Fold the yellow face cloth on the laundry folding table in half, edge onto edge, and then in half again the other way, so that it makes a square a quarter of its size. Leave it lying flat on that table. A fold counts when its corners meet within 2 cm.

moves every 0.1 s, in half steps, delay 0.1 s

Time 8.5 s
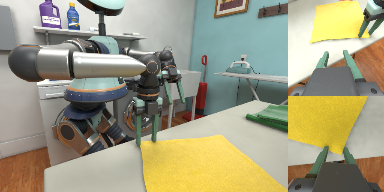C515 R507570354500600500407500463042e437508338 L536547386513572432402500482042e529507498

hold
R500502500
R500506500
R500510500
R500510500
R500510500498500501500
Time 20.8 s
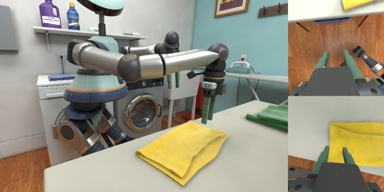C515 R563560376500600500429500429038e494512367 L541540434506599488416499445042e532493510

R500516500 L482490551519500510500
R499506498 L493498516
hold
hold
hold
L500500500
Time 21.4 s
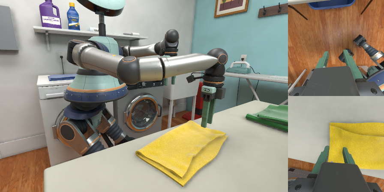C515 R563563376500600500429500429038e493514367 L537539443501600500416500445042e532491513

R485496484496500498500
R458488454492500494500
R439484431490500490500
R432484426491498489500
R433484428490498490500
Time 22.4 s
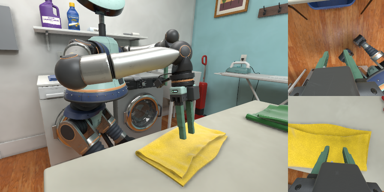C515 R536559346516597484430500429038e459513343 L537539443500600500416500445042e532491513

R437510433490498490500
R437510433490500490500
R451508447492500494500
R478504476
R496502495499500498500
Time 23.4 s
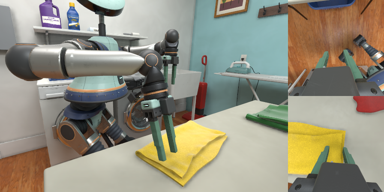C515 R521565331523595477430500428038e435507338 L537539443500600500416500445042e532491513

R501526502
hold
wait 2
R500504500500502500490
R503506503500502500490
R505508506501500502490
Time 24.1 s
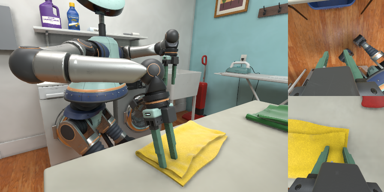C515 R522569331522595478430500429038e437509338 L537539443500600500416500445042e532491513

R505508506501500502492
R506508508500500500490
R505506506498500501492
R505508506501498502491
R505508506
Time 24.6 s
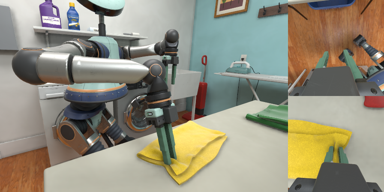C515 R523569333522595478430500429014e439510338 L537539443501600500416500445042e532491513

R506508508501500502495
R508508509500500500495
R506506508
R504508505501500502500
hold
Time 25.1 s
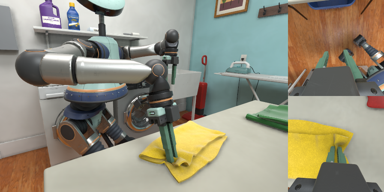C515 R525569334523595478430500429007e440511339 L537539443500600500416500445042e532491513

hold
hold
R509470511498500504500
R519440520495500507500
R530430530490500510500
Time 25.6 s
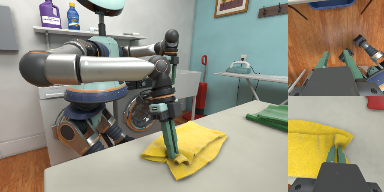C515 R526565336521595477430498429007e442511339 L537539443500600500416500445042e532491513

R533438535487500513500
R541450541486500514500
R546460547484500518500
R552472551482502520500e603486540
R556484550481502518500e600468547
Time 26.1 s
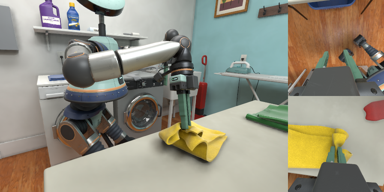C515 R537551347508593465432479430007e463512344 L537539443500600500416500445042e532491513

R557496551480500519500e598462557
R554504547480498519500e586464561
R533504527486498511500e551476541
R511502507
hold
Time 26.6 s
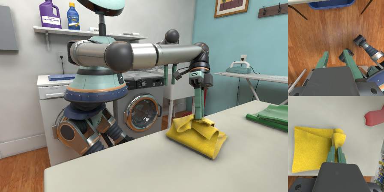C515 R549550357494587451436459435007e486504358 L538539443500600500416500445042e532491513

R500500500502500499500
hold
R500500500
hold
hold
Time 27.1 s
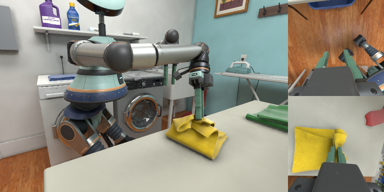C515 R549550357495587451436460435007e486504358 L537539443500600500416500445042e532491513

hold
hold
hold
hold
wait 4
R515504516492500506500e526490525
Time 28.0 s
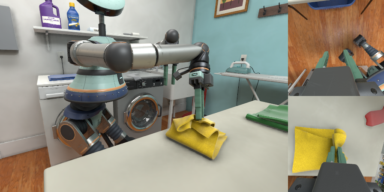C515 R549550357495587451436460435007e486504358 L537539443500600500416500445042e532491513

R531510532487502513500e551480554
R536516535487502513500e556482563
R531526529488500510500e546492563 Le500500500
R526536525489498509500e541504557
R525540524492500506500e534512555
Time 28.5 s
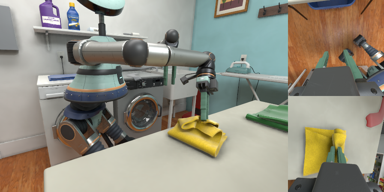C515 R556555364486581443440447440007e497501370 L537539443500600500416500445042e532491513

R522542521497500503500e527520545
R518540519
R510526512
hold
hold
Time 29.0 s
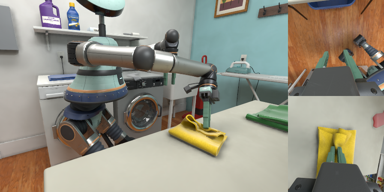C515 R561564369484579441441444441007e503505381 L537539443500600500416500445042e532491513

hold
hold
R500500500500500500527
hold
hold
hold
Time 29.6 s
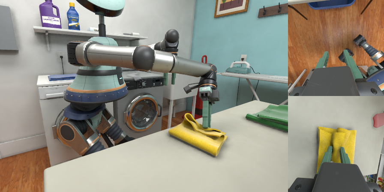C515 R561564369485579441441445441026e503505381 L537539443500600500416500445042e532491513

hold
hold
R504498502
R512484511
R521468522
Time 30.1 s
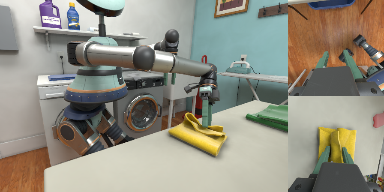C515 R561564370485579441441444441034e503505382 L537539443500600500416500445042e532491513

R521462526
R517462525500500500505
R504466517506500492500
R490470513517500483505
R479470506521500478500
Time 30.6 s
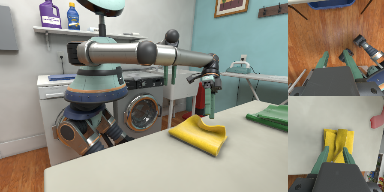C515 R565554376488582444439449439043e506501387 L538539443500600500416500445042e532491513

R474476509522500477505
R468486508524500478500
R464496506524500478506
R461504506524500478500
R458512509522500479505
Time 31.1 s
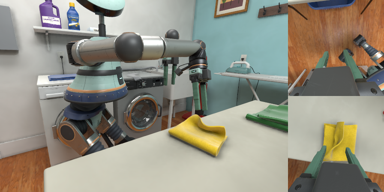C515 R556550378507592462432477431055e493497364 L537539443500600500416500445042e532491513

R458516509522500479500
R462514508522500479500
R475508505514500489500
hold
hold
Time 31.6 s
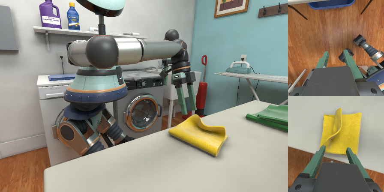C515 R547553380522595478430500428060e476501350 L537539443500600500416500445042e532491513

R500502500500500500500
hold
hold
R490502462
R478504425
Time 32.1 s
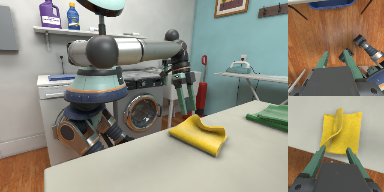C515 R547553379522595478430500428060e476501350 L537539443500600500416500445042e532491513

R480510413
R493516418
R510522427
R523524443
R532524466
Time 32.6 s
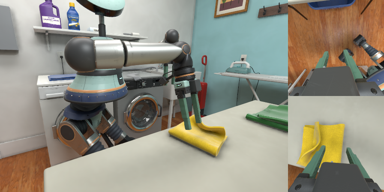C515 R546557357522595479430500429060e466503344 L537539443500600500416500445042e532491513

R538520490
R540514508
R540510521
R537508529
R532506530
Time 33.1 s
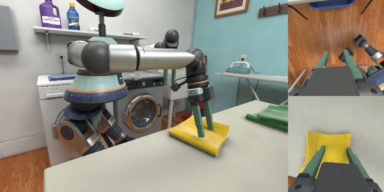C515 R556561358522595479430500429060e474504348 L537539443500600500416500445042e532491513

R532504530
R530504530
R525500531
R520492530
R505478535
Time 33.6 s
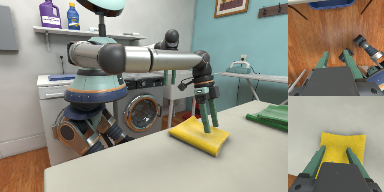C515 R564562366522595478430500429060e482505354 L537539443500600500416500445042e532491513

R485468535
R462468539
R444472538
R432478537
R434482536
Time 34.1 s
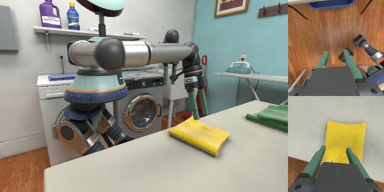C515 R555554376523595478430500428060e481502353 L537539443500600500416500445042e532491513

R456490523
hold
R498500501
hold
R500500500
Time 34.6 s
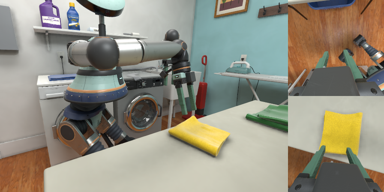C515 R547553380522595478430500428060e477502350 L537539443500600500416500445042e532491513

hold
R503514497
R508538491
R508548491
R500540500
R492530509
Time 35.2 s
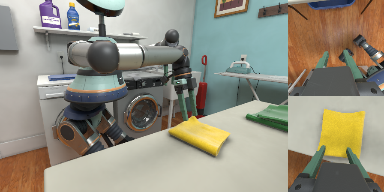C515 R549559379522595478430500429060e477504350 L537539443500600500416500445042e532491513

R488524510
R489520509
R494518508
R497514505
hold
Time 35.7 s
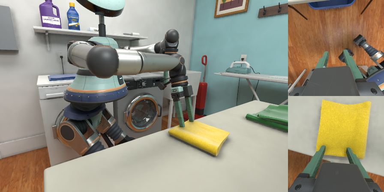C515 R546566381522595478430500429060e476507350 L537539443500600500416500445042e532491513

hold
hold
R498476501
R496450501
R487426506
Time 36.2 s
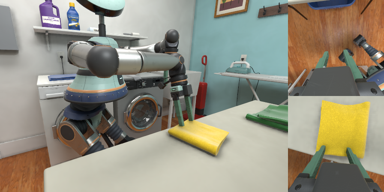C515 R546563381522595478430500428060e476506350 L537539443500600500416500445042e532491513

R475416513
R455420521
R442430527
R435444527
R441462525
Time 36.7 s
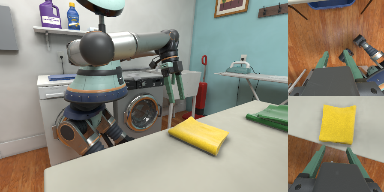C515 R535542386523595478430500428060e473499348 L537539443500600500416500445042e532491513

R463482515501500502500e488482494
R488494504e496492498
hold
hold
hold
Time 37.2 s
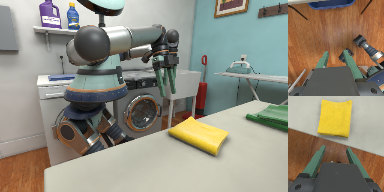C515 R528539389522595478430500428060e471496347 L537539443500600500416500445042e532491513

hold
hold
hold
hold
hold
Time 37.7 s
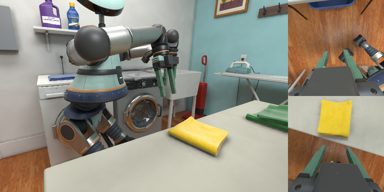C515 R528539389522595478430500428060e471496347 L537539443500600500416500445042e532491513

hold
hold
hold
hold
hold
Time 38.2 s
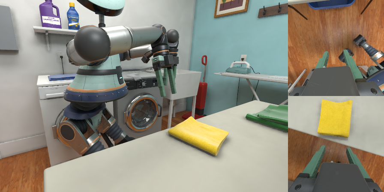C515 R528539389522595478430500428060e471496347 L537539443500600500416500445042e532491513

done
